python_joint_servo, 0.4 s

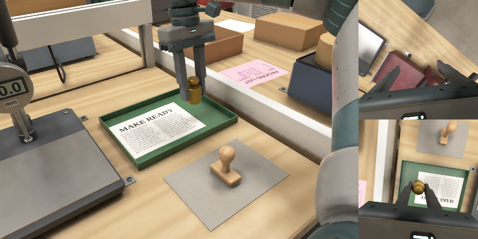R joints 35 116 -34 91 -64 101 -147, 291 -710 78, -11 12 -99, 71 71 1, 41. L joints 124 -19 -121 15 138 -111 34, 678 -79 245, 0 0 -100, 0 100 0, 128. Torso joints 519. Camera 213 -121 409, 16 -81 -57, -98 -17 -3
right.servo_j([0.618, 2.016, -0.597, 1.597, -1.117, 1.757, -2.569])
right.gripper.move(0.041)
left.servo_j([2.163, -0.325, -2.112, 0.260, 2.416, -1.939, 0.590])
left.gripper.move(0.128)
torso.move(0.519)

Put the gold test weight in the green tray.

right.servo_j([0.639, 1.988, -0.690, 1.508, -1.170, 1.722, -2.673])
right.gripper.move(0.025)
left.servo_j([2.167, -0.318, -2.110, 0.277, 2.418, -1.933, 0.596])
